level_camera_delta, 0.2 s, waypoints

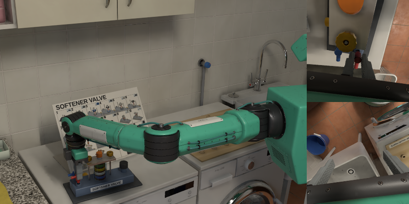R 819 652 1759, 0 100 0, -97 0 -26, 110. L -260 772 1225, 0 100 1, 47 1 -88, 16. Base. Camera 869, 1 37 93, 100 -2 0

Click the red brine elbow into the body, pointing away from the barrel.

R500500500500500500500 L500505501500500500491 B500500500
